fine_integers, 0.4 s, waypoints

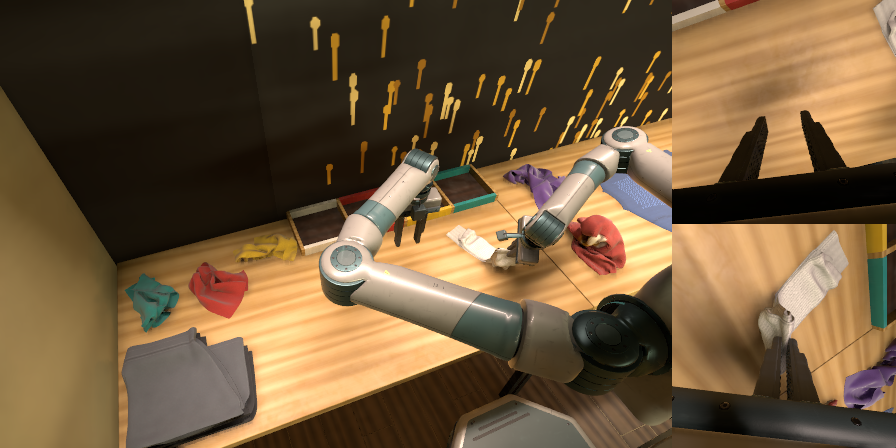R 492 -48 101, 38 -24 -89, 75 -49 46, 8. L 576 281 212, 0 0 -100, -17 -99 0, 45. Base. Camera -63 739 1097, 64 -24 -73, -37 -93 -1
49239,-4805,10133,23823,12929,3179,750,57605,28068,21160,31301,-2680,-18,4524,0,0,0

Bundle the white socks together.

47480,-3677,6440,21802,11839,4441,768,57610,28099,21155,31295,-2679,-15,4524,-1,14,-5
